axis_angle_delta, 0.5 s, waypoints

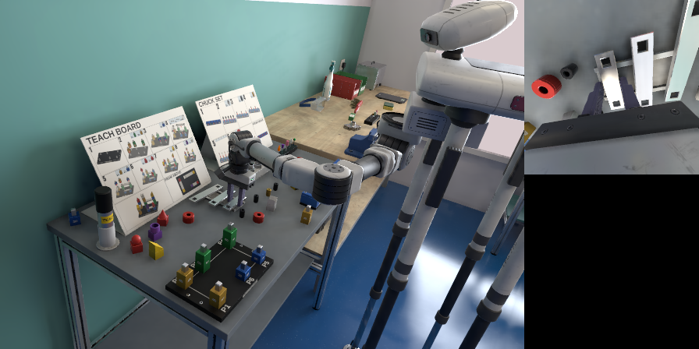R 697 166 902, 0 0 -100, 99 -16 1, 31. Base. Camera 304 1162 1579, 26 -85 -47, -93 -35 12

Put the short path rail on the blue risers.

position: 0.0 0.0 1.2; gripper: 0.0
base: 0.0 0.0 0.0
